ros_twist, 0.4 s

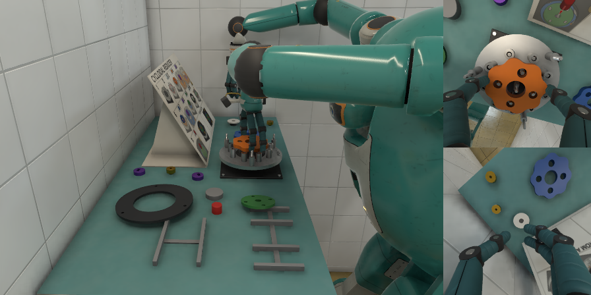R 447 -546 123, 0 0 -100, 44 90 0, 21, tips 0 -20 146, 12 19 147, -12 19 146. L 376 -191 82, 0 1 -100, 37 -93 -1, 103, tips 0 56 146, 12 -52 147, -12 -78 141. Base. Camera 325 733 452, 13 -91 -39, -99 -14 0

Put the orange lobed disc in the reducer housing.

right_twist: {linear: {x: 0.000, y: 0.000, z: 0.000}, angular: {x: 0.00, y: 0.00, z: 0.00}}
right_gripper: {position: 0.021}
right_thumb: {thumb_x: 0.000, thumb_y: 0.000, thumb_z: 0.000}
right_index: {index_x: 0.000, index_y: 0.000, index_z: 0.000}
right_middle: {middle_x: 0.000, middle_y: 0.000, middle_z: 0.000}
left_twist: {linear: {x: 0.001, y: -0.005, z: -0.001}, angular: {x: 0.00, y: 0.00, z: 0.00}}
left_gripper: {position: 0.089}
left_thumb: {thumb_x: 0.000, thumb_y: 0.000, thumb_z: 0.000}
left_index: {index_x: 0.000, index_y: 0.000, index_z: 0.000}
left_middle: {middle_x: 0.000, middle_y: 0.000, middle_z: 0.000}
cmd_vel: {linear: {x: 0.000, y: 0.000}, angular: {z: 0.000}}
